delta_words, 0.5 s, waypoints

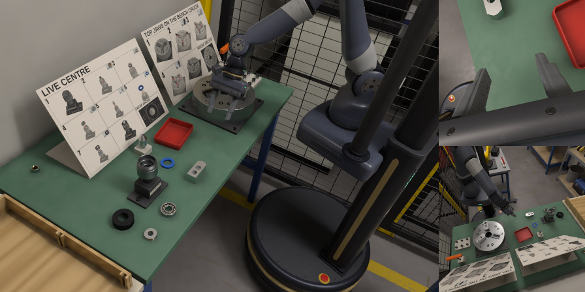R 78 711 942, -22 89 -41, -88 0 48, 57. Base. Camera 863, 7 67 74, 99 -11 0

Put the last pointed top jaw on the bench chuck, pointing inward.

R left 51 down 85 near 134 tipaway 0 close 8 B500500500
